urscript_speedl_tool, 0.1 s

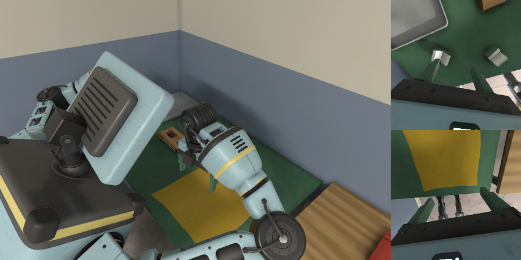R 17 529 491, 0 100 0, 73 0 -69, 110. L -306 634 996, 0 100 0, 9 0 -100, 75. Base. Camera 749, 1 59 81, 100 -2 0

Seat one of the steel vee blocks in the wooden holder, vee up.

speedl(in_tool([0.000, 0.000, 0.000, 0.00, 0.00, 0.00]), a=5) # right
rq_move(0) # right
speedl(in_tool([-0.042, -0.161, 0.069, 0.00, -0.02, 0.33]), a=5) # left
rq_move(82) # left
set_base([0.000, 0.000, 0.00])
